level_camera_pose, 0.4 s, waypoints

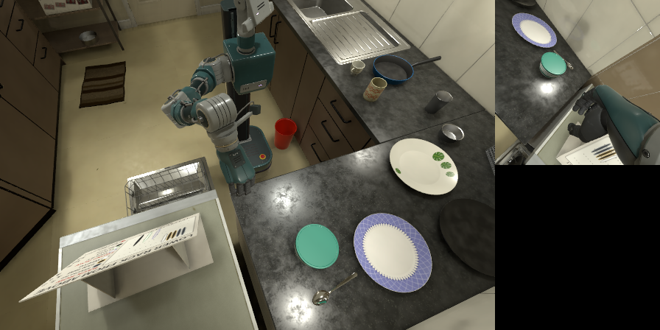R -16 597 277, -11 99 2, 57 8 -82, 25, tips 15 27 125, 21 67 126, 4 67 125, -12 67 121, -27 70 109. Base. Camera 1729, 1 88 48, 100 -1 0
R496649319489599502557508418025t500500500i500500500m500500500r500500500l500500500 B500500500

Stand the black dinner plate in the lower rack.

R496626318489599500556506417026m499501500
